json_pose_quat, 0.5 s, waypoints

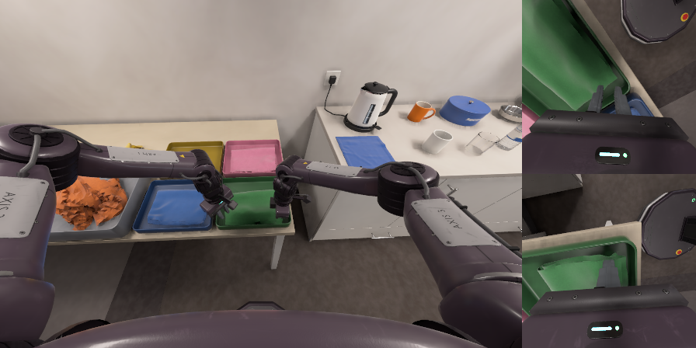R 504 -76 30, 0 3 -100, -100 2 0, 0. L 485 147 82, 1 -9 -100, -76 64 -6, 20. Base. Head 0 50. Camera 134 1 748, 64 0 -77, 0 -100 0
{"right": {"position": [0.504, -0.076, 0.030], "rotation": [0.009, -0.699, 0.715, 0.011], "gripper": 0.000}, "left": {"position": [0.485, 0.147, 0.082], "rotation": [0.017, 0.420, -0.906, 0.043], "gripper": 0.020}, "base": [0.000, 0.000, 0.000], "head": [0.001, 0.874]}

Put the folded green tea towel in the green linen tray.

{"right": {"position": [0.497, -0.078, 0.021]}}
